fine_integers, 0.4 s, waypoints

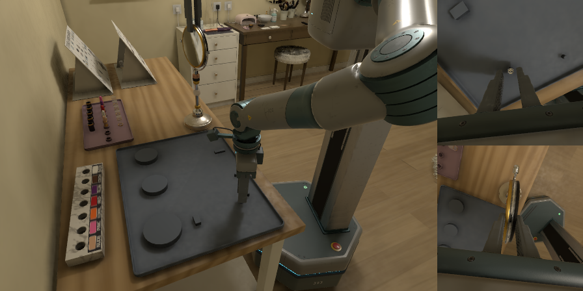R 535 -105 388, 0 0 -100, -88 -48 0, 20. L 431 369 41, 0 0 -100, -13 -99 0, 27. Base. Camera 561 920 614, -9 -81 -58, -99 11 0
53540,-10489,38803,-27016,15992,17,2013,43150,36888,4132,31328,-1999,47,2663,0,0,0

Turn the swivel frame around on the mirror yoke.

53553,-10476,38790,-25348,18569,34,5013,43132,36878,4224,31337,-2066,236,2663,10,-38,0
